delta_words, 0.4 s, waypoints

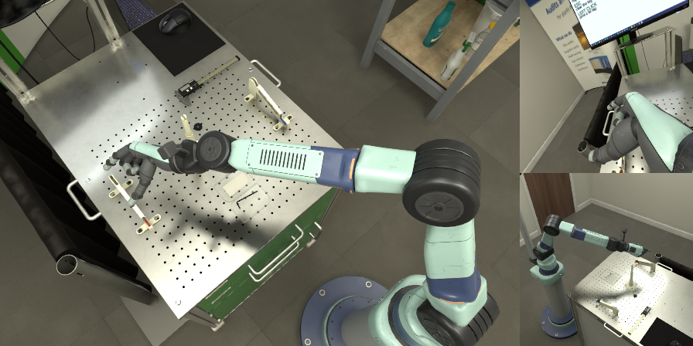R -286 730 306, -68 51 -53, -62 -1 79, 60, tips 15 -4 125, 15 98 126, 7 44 74, -10 40 66, -21 39 60. Camera 914, 0 91 41, 100 -1 0

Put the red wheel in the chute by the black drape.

R right 15 up 15 near 14 tipaway 2 tipright 3 open 11t500492499i500507499m500500500r500500500l500500499
